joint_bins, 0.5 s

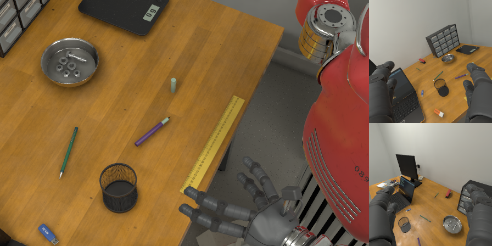R joints 96 108 -21 133 -81 71 -53, 334 -411 540, 98 4 -22, 3 -100 -3, 126, tips 18 -74 147, 18 74 147, -18 74 147, -18 -74 147. L joints 55 26 -12 142 -106 78 -99, 411 35 380, 42 -89 -18, -85 -32 -41, 126, tips 18 74 147, 18 -74 147, -18 -74 147, -18 74 147. Torso joints 355. Camera 643 386 1257, -21 -47 -86, -94 34 4

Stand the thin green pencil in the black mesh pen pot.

94 88 143 112 129 159 96 210 128 140 128 128 116 128 128 116 128 128 140 128 128 128 128 128 128 128 128 255 128 128 128 128 128 128 128 128 128 128 128 128 128
